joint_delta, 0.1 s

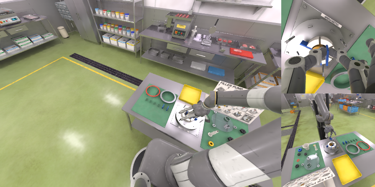R joints 46 33 38 123 -38 41 -112, 481 -76 167, -3 8 -100, -37 92 8, 1, tips 0 -14 175, 30 95 176, 0 10 178, -30 95 176. Torso joints 906. Base. Camera 7 187 911, 55 25 -80, 41 -91 0

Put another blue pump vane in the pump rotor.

R523523493497474491478499t500508496i500500500m500486493r500500500 B500500500
